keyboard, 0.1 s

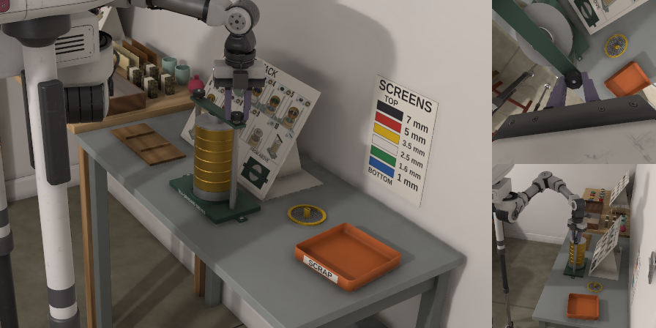R 15 700 1601, 0 100 0, 99 0 10, 29. Base. Camera 959, 2 46 89, 100 -5 0

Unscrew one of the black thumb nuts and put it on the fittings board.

> q12 x10
